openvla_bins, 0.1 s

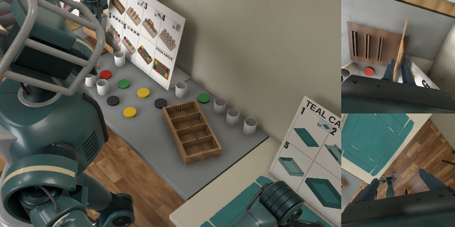R 195 301 901, -1 69 73, 8 73 -68, 110. L -310 -364 1756, -1 69 73, 75 -47 46, 20. Base. Camera 1124, 1 -69 -73

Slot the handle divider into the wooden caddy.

128 128 128 128 128 128 255 128 128 128 129 129 127 0 128 128 128
